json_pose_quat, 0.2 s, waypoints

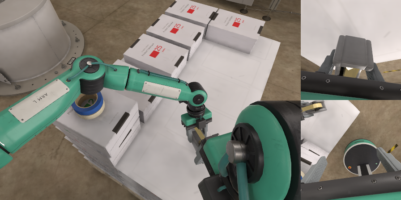R 573 75 1098, 0 0 -100, 0 -100 0, 110. L 731 313 693, 3 -43 -90, 100 6 0, 58. Camera 463 63 1434, 15 54 -83, 96 -29 -1
{"right": {"position": [0.573, 0.075, 1.098], "rotation": [0.001, 1.000, 0.000, -0.001], "gripper": 0.110}, "left": {"position": [0.731, 0.313, 0.693], "rotation": [0.164, 0.668, 0.710, -0.152], "gripper": 0.058}}

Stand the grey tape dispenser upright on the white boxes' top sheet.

{"right": {"position": [0.573, 0.074, 1.097]}, "left": {"position": [0.708, 0.305, 0.700], "rotation": [0.154, 0.724, 0.650, -0.170], "gripper": 0.048}}
